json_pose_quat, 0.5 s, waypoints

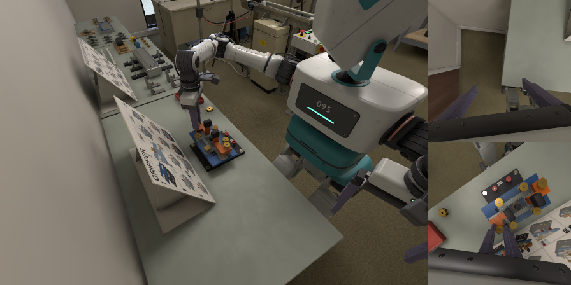R 448 -304 113, 0 0 -100, 67 74 0, 22. L 346 293 207, 0 0 -100, 23 -97 0, 128. Base. Camera 684 266 651, -32 -60 -73, -85 52 -5
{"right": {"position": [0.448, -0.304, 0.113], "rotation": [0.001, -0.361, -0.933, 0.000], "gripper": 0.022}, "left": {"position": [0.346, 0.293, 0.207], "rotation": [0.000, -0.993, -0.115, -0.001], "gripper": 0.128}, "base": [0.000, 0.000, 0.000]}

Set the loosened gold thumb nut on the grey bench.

{"right": {"position": [0.448, -0.305, 0.116], "rotation": [0.001, 0.198, -0.980, 0.001], "gripper": 0.000}}
